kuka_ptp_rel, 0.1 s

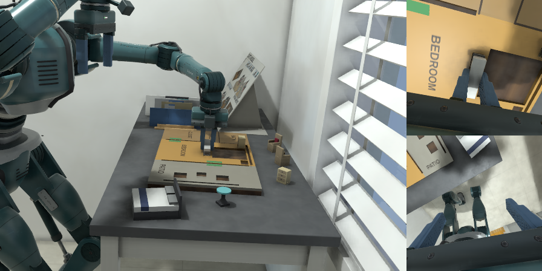R joints 110 41 -65 116 -57 115 -95, 316 -156 323, 0 0 -100, 0 -100 0, 110. L joints 85 36 -93 85 -96 89 -27, 517 198 42, -2 9 -100, 97 23 0, 19. Torso joints 328. Base. Camera 782 -1061 487, -21 93 -31, 97 24 7

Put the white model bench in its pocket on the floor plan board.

R: PTP_REL {A1 -0.03, A2 0.02, A3 -0.01, A4 -0.03, A5 -0.04, A6 0.01, A7 -0.06}
L: PTP_REL {A1 -0.43, A2 0.47, A3 0.37, A4 0.05, A5 0.22, A6 -0.87, A7 -0.43}
L: GRIP(9.1)
